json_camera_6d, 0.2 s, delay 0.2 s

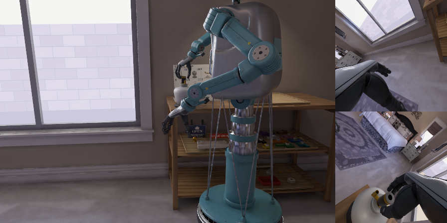R 108 -230 1728, 2 98 22, -97 8 -24, 41, tips 15 18 124, 24 74 125, 6 75 125. L 45 96 1160, 2 98 22, 84 10 -53, 96, tips 15 12 123, 21 -106 124, 4 -106 125. Base. Camera 1097, -2 -98 -22
{"right": {"position": [0.108, -0.230, 1.728], "rotation": [0.250, 0.208, -0.945, -0.968, 0.076, -0.240], "gripper": 0.041, "thumb": [0.015, 0.018, 0.124], "index": [0.024, 0.074, 0.125], "middle": [0.006, 0.075, 0.125]}, "left": {"position": [0.045, 0.096, 1.160], "rotation": [0.539, -0.193, 0.820, 0.842, 0.105, -0.529], "gripper": 0.096, "thumb": [0.015, 0.012, 0.123], "index": [0.021, -0.106, 0.124], "middle": [0.004, -0.106, 0.125]}, "base": [0.000, 0.000, 0.000]}

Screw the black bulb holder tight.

{"right": {"position": [0.106, -0.231, 1.729], "rotation": [0.586, 0.168, -0.793, -0.810, 0.143, -0.568], "gripper": 0.041, "thumb": [0.015, 0.018, 0.124], "index": [0.024, 0.075, 0.125], "middle": [0.006, 0.075, 0.125]}, "left": {"position": [0.044, 0.097, 1.160], "rotation": [0.539, -0.194, 0.820, 0.842, 0.105, -0.529], "gripper": 0.096, "thumb": [0.015, 0.012, 0.123], "index": [0.021, -0.106, 0.124], "middle": [0.004, -0.106, 0.125]}, "base": [0.000, 0.000, 0.000]}
